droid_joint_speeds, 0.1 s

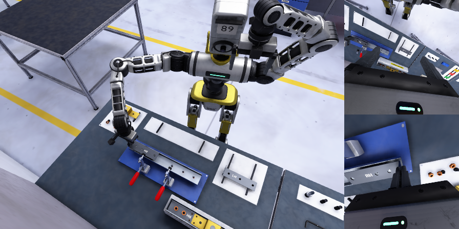R joints 105 67 -121 92 -85 73 38, 442 -398 86, 0 0 -100, -24 -97 0, 3. L joints 163 24 -106 81 -25 115 -117, 260 102 553, 0 0 -100, 0 100 0, 110. Torso joints 452. Base. Camera 855 -2 1067, -54 -18 -82, -25 97 -5

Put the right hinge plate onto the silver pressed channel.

[-0.02, -0.01, 0.00, 0.00, -0.01, -0.03, 0.00, 1.00, 0.00, 0.00, 0.00, 0.00, 0.00, 0.00, 0.00, 0.00, 0.000, 0.000, 0.000, 0.00]
